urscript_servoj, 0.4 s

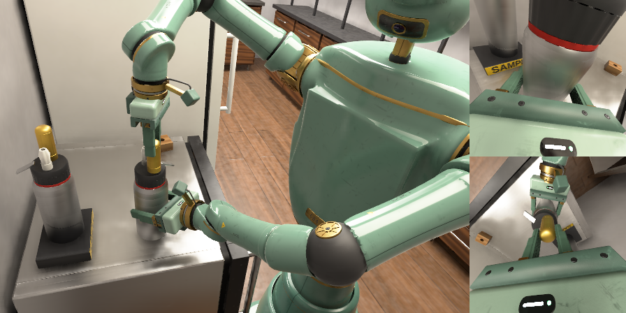R joints -45 140 51 103 -88 88 -119, 460 -230 268, 0 0 -100, 62 78 0, 29. L joints 75 -8 -116 72 138 32 113, 467 -256 86, 46 -85 -26, -88 -48 0, 78. Torso joints 392. Base. Camera 677 341 657, -51 -66 -55, -83 55 11
servoj([-0.7908, 2.4449, 0.8868, 1.7983, -1.5419, 1.5421, -2.0705]) # right
rq_move(188) # right
servoj([1.3119, -0.1413, -2.0288, 1.2563, 2.4065, 0.5509, 1.9699]) # left
rq_move(74) # left
set_torso([0.392])
set_base([0.000, 0.000, 0.0000])

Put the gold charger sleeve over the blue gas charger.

servoj([-0.7955, 2.4428, 0.8913, 1.8032, -1.5500, 1.5432, -1.2034]) # right
rq_move(254) # right
servoj([1.3056, -0.1416, -2.0252, 1.2492, 2.3989, 0.5445, 1.9756]) # left
rq_move(97) # left
